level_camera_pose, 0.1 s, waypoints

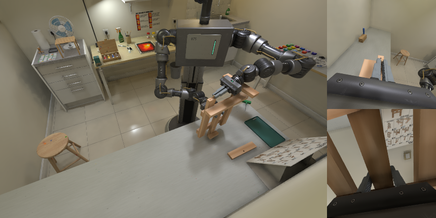R 345 724 633, 50 -1 -86, 86 0 50, 48. L 269 529 598, -83 37 -41, -44 -1 90, 6. Base. Camera 975, -1 73 69, 100 2 0
R586681408550499414586500550048 L567632400417537459456499590006 B500500500

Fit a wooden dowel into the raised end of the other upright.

R586682408550500414586500550038 L567633400417538459456500590014
